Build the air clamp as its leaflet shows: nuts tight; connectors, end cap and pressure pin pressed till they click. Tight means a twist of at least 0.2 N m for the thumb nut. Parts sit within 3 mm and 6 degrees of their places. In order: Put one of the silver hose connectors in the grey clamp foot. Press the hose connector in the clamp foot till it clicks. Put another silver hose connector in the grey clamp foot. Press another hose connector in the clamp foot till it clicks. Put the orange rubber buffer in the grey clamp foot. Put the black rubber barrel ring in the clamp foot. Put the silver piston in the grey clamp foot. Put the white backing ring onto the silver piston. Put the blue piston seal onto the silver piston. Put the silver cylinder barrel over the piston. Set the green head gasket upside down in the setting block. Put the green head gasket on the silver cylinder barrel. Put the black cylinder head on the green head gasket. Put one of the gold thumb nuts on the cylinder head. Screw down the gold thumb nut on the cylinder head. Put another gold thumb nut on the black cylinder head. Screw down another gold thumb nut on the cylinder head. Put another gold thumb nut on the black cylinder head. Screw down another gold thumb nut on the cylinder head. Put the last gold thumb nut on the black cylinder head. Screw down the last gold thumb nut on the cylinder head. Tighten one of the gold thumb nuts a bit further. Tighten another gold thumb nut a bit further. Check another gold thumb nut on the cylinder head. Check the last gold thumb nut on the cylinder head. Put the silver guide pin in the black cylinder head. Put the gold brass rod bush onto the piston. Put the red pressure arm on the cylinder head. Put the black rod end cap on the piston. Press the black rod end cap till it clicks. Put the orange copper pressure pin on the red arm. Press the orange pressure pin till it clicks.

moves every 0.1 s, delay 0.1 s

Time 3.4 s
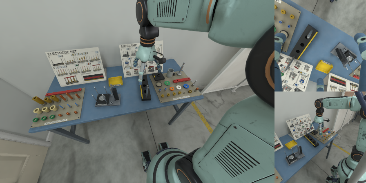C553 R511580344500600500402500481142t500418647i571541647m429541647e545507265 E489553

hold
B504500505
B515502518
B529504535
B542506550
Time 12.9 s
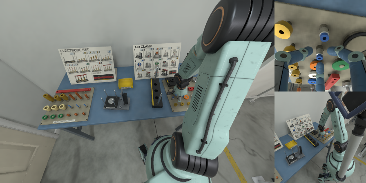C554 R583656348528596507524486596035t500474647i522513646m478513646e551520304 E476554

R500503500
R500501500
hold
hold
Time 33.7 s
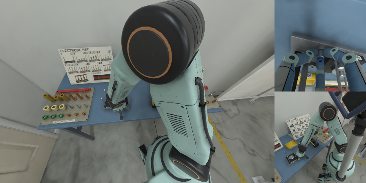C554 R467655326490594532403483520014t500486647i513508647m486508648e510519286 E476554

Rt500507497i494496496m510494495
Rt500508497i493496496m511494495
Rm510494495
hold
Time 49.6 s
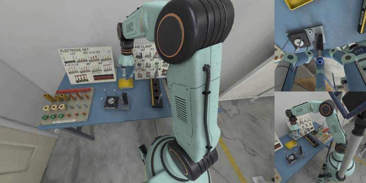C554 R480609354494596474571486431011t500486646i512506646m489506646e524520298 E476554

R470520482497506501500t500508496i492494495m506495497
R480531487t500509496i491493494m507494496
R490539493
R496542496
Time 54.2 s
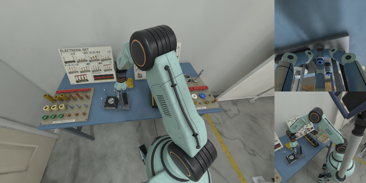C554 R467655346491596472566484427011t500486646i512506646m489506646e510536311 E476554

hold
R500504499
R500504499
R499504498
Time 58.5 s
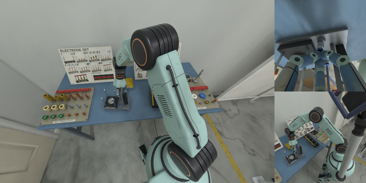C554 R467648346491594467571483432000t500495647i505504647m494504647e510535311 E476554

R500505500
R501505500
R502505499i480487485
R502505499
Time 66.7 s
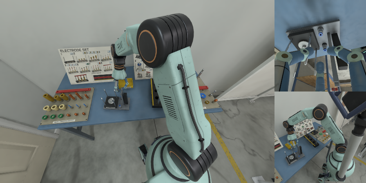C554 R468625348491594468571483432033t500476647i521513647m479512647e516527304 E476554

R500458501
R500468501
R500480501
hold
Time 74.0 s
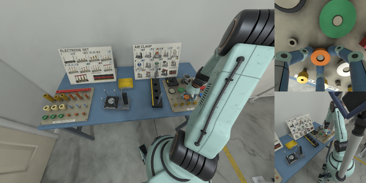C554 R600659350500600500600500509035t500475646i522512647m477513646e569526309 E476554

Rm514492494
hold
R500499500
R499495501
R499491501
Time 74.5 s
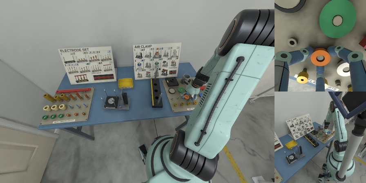C554 R600659350500600500600500509034t500476646i522512647m478513646e569526309 E476554

R499486501
R500481500
R499474501500498500500
R497470502500497500500
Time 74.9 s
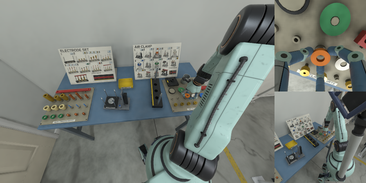C554 R599653350500600500600500509034t500476646i522512647m478513646e567523305 E476554

R496465504500497500500
R496459505500496500500
R493456506500495500500
R488456506499495501500
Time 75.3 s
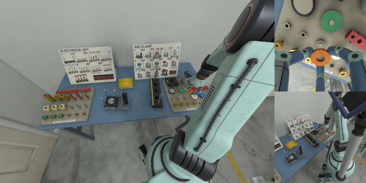C554 R598637351501600500599499514034t500476646i522512647m478513646e561517297 E476554

R479464504499495501500
R470474503500494500500
R461483503500493500500
R455488504499492500500
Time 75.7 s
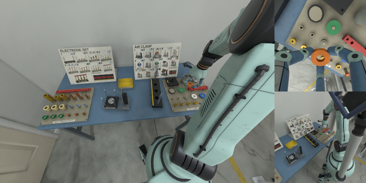C554 R587621353501600500597499523034t500476646i522513647m478513646e552511287 E476554

R452490504499492501500
R451490504500492501500
R450491504500492501500
R449492504500492501500
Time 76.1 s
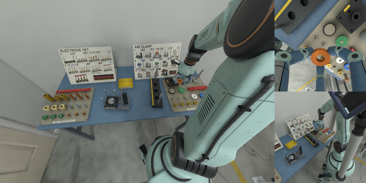C554 R569617355501600500594499534034t500476646i522513647m478513646e547510283 E476554

R451493505500492501500
R452493505500493501500
R452494503500493501500
R452496500500492501500
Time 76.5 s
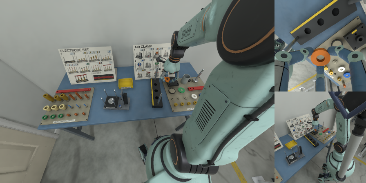C554 R547613356501600500589499545034t500476646i522513647m478513646e543509280 E476554

R453498497500491501500
R452499495500491501500
R452500494500492501500
R452501493500492501500
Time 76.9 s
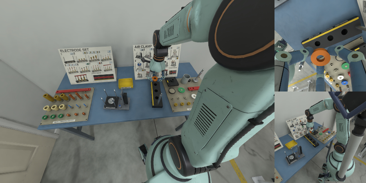C554 R526612355501600500583499556034t500476646i522513647m478513646e539509279 E476554

R452501492500491501500
R450500490500491501500
R451499491500491501500
R451499492499491501500
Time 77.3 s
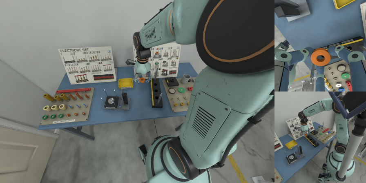C554 R504612351501600500575499566034t500476646i522513647m478513646e535510280 E476554

R451499493499492502500
R452499493500492502500
R452500491500491501500i485493493m512491494
R453502488500492501500
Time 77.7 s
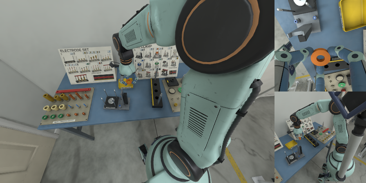C554 R483611348500600500566500575034t500476646i522513647m478513646e528512284 E476554

R454504487500494501500
R456505486500495501500
R460504486500495501500
R465504487500496500500i487492494m514493494
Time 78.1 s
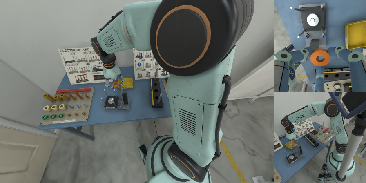C554 R462613342500600500558500582034t500476646i521513646m477512646e520516286 E476554

R472508489499497500500
R480512492499498501500
R489515495500499501500
R496518497
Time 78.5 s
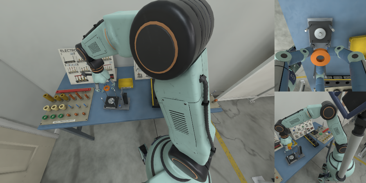C554 R450616337501600499553500585034t500476646i521513646m477512646e512519288 E476554

R500518499
R501515500
R500511501
R500508500
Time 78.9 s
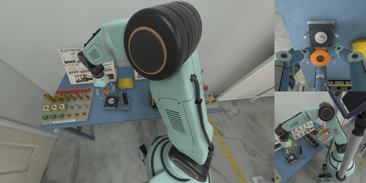C554 R449623337500600500553500585034t500476646i521513646m477513646e510521290 E476554

R500505500
hold
hold
hold
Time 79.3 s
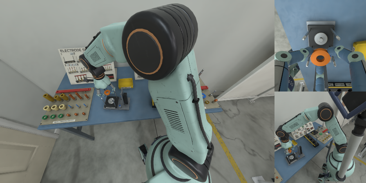C554 R449626337500600500553500585034t500476646i521513646m477513646e509521290 E476554

R501502500500500501500
R501504501
R501507501500500501500
R501510501500500502500
R500512501
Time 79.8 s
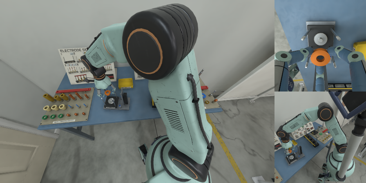C554 R449627337499600500553501585034t500476646i521513646m477513646e509522291 E476554

R500514500501500501500
R500514500
R499514500
R500514500
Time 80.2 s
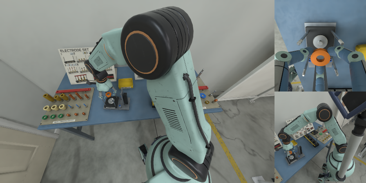C554 R449633337497600500553501585034t500476646i521513646m478513646e508523292 E476554

R500514500
R500515500
R500515500
R500514500
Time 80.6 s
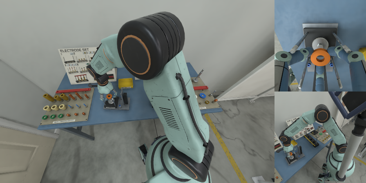C554 R449640337497600500553501585034t500476646i521513646m478513646e505526294 E476554

R499513500i488492494m514493494
R499511500
R499508501
R500507501
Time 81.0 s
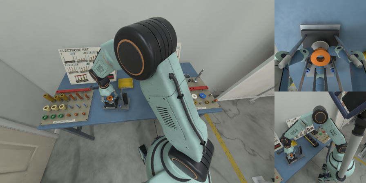C554 R449645337497600500553501585034t500476646i522512646m478513646e504527296 E476554

R501507500
R501506500
R500504500
hold
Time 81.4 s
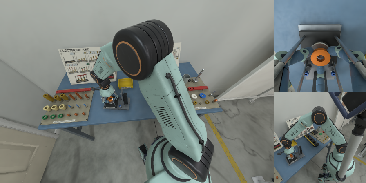C554 R449649337497600500553501585034t500476646i522512646m478513646e502529297 E476554

hold
hold
Ri486493494m512492495
R501500499
hold
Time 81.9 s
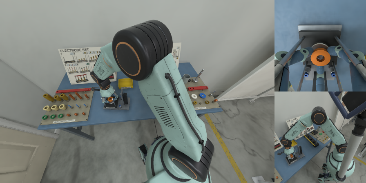C554 R449649337497600500553501585034t500476646i522512646m478513646e502529297 E476554

R501501499
R501501500
R501502501
R500502500
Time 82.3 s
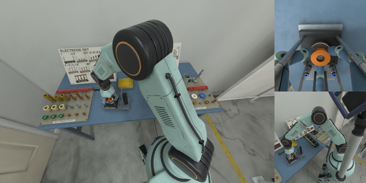C554 R449649337497600500553501585034t500476646i522513646m478513646e503529297 E476554

R499503500
R499503500
R500503500
hold
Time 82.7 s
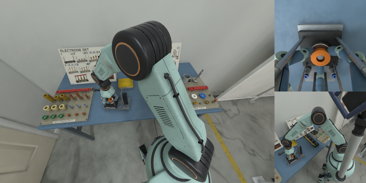C554 R449650337497600500553501585034t500476646i522513646m478513646e502529297 E476554

R501502499
hold
hold
Rt500508497i489494496m509494496
R501500500t500503499i496498499m503498499
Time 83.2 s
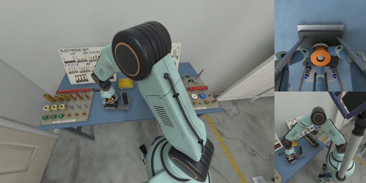C554 R449651337497600501553501585034t500476646i522512646m478513646e502529297 E476554

Rt500499500i501501500m499501500
Rt500497500i502502500m497502500
Rt500495500i504502500m496503500
R500500500t500492500i506504500m494503500
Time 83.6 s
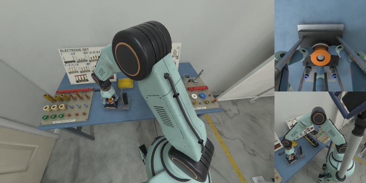C554 R450651337497600500553501585038t500473646i524514647m477514646e502529297 E476554

Rt500494500i504503500
hold
R500499500
R500495500
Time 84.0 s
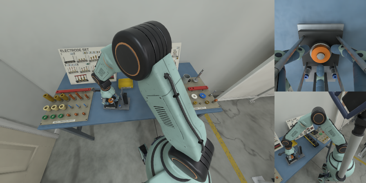C554 R450651337497600500553501585051t500466646i529517647m472517646e502529297 E476554

R499491500
R499486499
R500482499
R501476500
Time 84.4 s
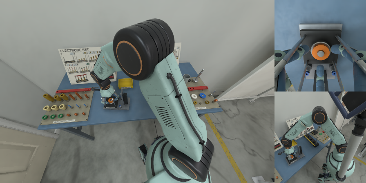C554 R449647337497600500553501585051t500466646i529517647m471517646e503528296 E476554

R501471500
R501465500
R501460501
R501458504
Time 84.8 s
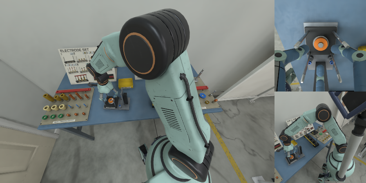C554 R450634337497600501553501585051t500466646i529517647m471517646e508523292 E476554

R503458507
R504465507
R505474505
R504486502
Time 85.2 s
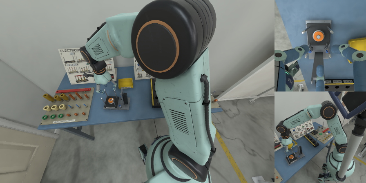C554 R451617339497600501553501585051t500466646i529517647m471517646e514518288 E476554

hold
hold
hold
hold
R508500503500499500500t500494500i506503500m494503500
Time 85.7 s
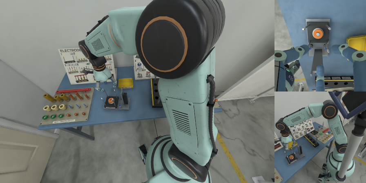C554 R452613339497600500553501585051t500466646i529517647m471517646e515518287 E476554

R518500506500497500500t500489500i510505500m490506500
R528498510500496500500i509505500
R535497513500495499500
R541497515500495499500
